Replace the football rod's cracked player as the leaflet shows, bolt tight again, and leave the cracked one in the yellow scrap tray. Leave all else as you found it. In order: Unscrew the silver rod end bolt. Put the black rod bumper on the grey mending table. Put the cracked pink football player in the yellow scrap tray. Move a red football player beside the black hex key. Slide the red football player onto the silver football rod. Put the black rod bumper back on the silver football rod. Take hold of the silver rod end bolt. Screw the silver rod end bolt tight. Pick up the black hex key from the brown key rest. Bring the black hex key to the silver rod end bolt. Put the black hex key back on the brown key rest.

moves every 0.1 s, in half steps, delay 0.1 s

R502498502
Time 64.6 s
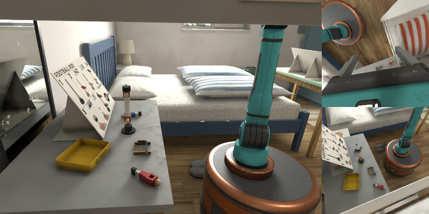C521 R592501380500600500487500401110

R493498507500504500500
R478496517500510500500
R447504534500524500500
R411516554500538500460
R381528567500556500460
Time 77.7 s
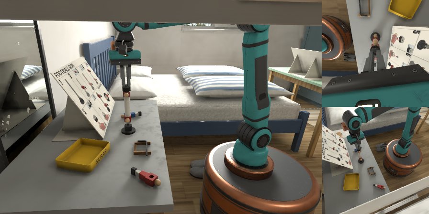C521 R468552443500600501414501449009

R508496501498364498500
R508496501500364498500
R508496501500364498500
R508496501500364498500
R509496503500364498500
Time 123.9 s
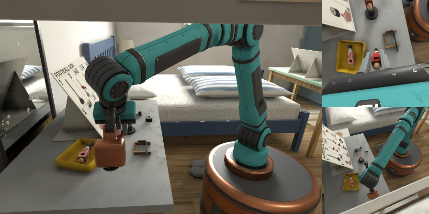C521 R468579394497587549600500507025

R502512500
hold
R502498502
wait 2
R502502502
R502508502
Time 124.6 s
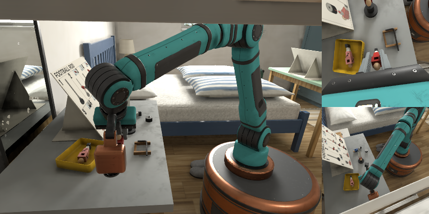C521 R469581394497587550600500507025

R502514502
R502514502
R502512500498500500500
R501508496496500501500
R503506491492500501500
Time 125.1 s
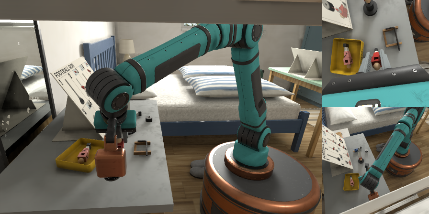C521 R469585394497587549600500507025

R502504488490500500500
R504506483486500500500
R503510479484500498500
R503514479480500499500
R503518477478500499500
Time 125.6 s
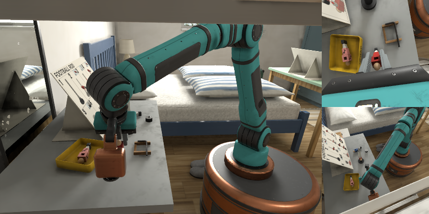C521 R469586391497590542600500507026

R503522477476500500500
R505526477476500500500
R503532477475500498500
R503532479475500498500
R501530482475500498500
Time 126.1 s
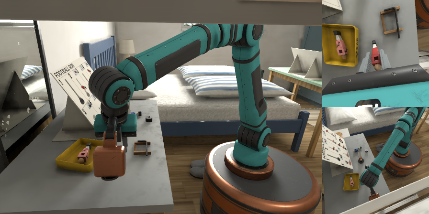C521 R469590385498596527600501507026

R502526484476500500500
R502522484476500500500
R504522485478500499500
R504522487480500499500
R503520491482500499500
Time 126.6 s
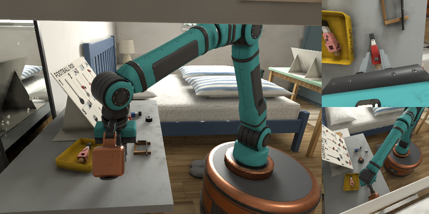C521 R469596381499599511600501507026

R503518493484500498500
R503516495486500500500
R504510497490500500500
R504504499
hold
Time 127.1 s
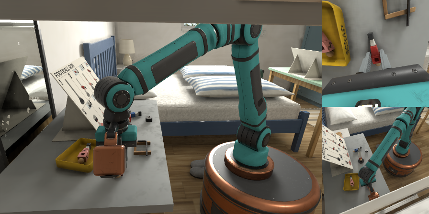C521 R470599380500600501600500507025

R502502500498500500515
hold
hold
R502498502
hold
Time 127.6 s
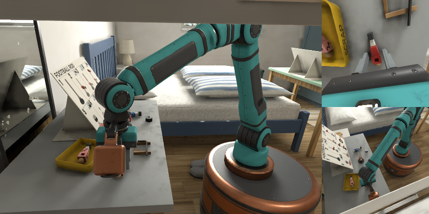C521 R470600380500600499600500507040

hold
R503500493
R504504485
R503504481
R504502485500502500500
hold
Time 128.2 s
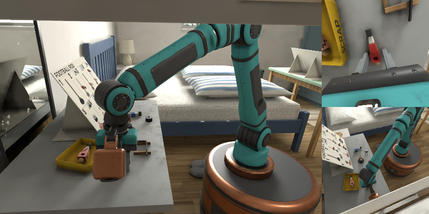C521 R470601377500600500600500506040

R502498498500500500460
hold
hold
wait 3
R503474504
R503446508
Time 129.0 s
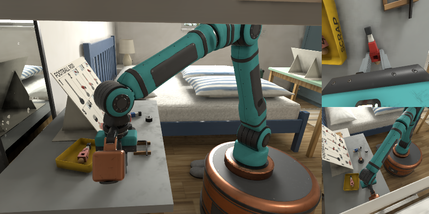C521 R470601376500600500600500506025

R505406517
R504380528
R503366544
R501364559
R501372575
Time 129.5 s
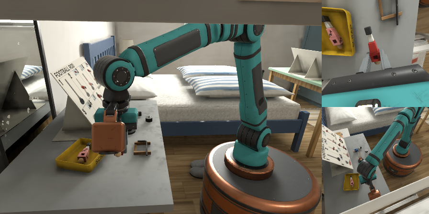C521 R470579382500600499600500506025

R501378589
R503386597
R502394605
R501406609
R501416611
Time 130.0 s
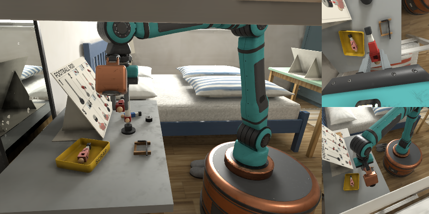C521 R470554402500600499600500506025

R501434597
R502450577
R501472544
hold
hold
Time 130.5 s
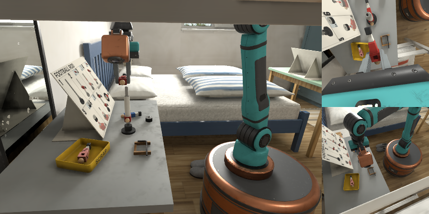C521 R469542419500600499600500506025

hold
R502496502
R503496506
R501496522
R500498542
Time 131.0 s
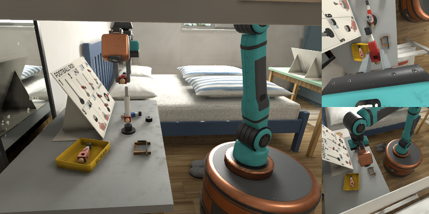C521 R469542419500600500600500506025

R498502567
R499506583
R500514589
R501520587
R502528566
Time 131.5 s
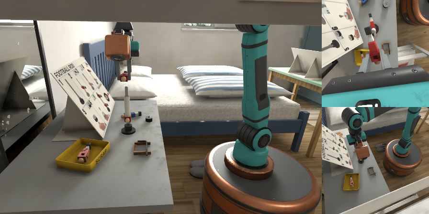C521 R468544435500600499600500506025

R501530544
R502526524
R502520512
hold
hold
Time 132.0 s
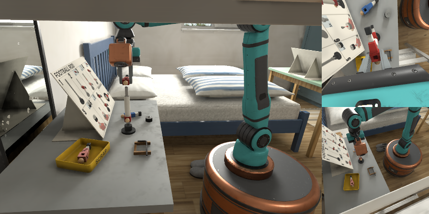C521 R468550442500600500600500506025

hold
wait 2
R502502502
R504506499
R504508499
R502508500
